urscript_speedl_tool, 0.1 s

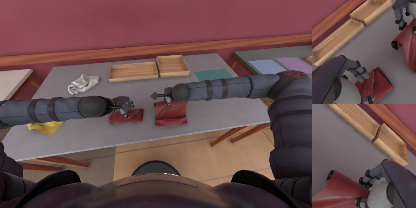R 67 494 369, 0 100 0, -13 0 99, 14, tips 15 26 125, 24 54 126, 6 55 127, -10 43 56, -22 41 51. L -140 468 285, 17 98 -2, -16 0 -99, 34, tips 15 -22 124, 24 -71 126, 7 -71 126, -10 -40 66, -21 -39 59. Base. Head 0 54. Camera 584, 0 81 58, 100 0 0

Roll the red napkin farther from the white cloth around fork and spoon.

speedl(in_tool([-0.002, 0.082, -0.096, 0.00, 0.00, 0.00]), a=5) # right
rq_move(255) # right
set_thumb([0.000, 0.000, 0.000]) # right
set_index([0.000, 0.000, 0.000]) # right
set_middle([0.000, 0.000, 0.000]) # right
set_ring([0.000, 0.000, 0.000]) # right
set_little([0.000, 0.000, 0.000]) # right
speedl(in_tool([0.000, 0.000, 0.000, 0.00, 0.00, 0.00]), a=5) # left
rq_move(163) # left
set_thumb([0.000, 0.000, 0.000]) # left
set_index([0.000, 0.000, 0.000]) # left
set_middle([0.000, 0.000, 0.000]) # left
set_ring([0.000, 0.000, 0.000]) # left
set_little([0.000, 0.000, 0.000]) # left
set_base([0.000, 0.000, 0.00])
set_head([0.00, 0.00])
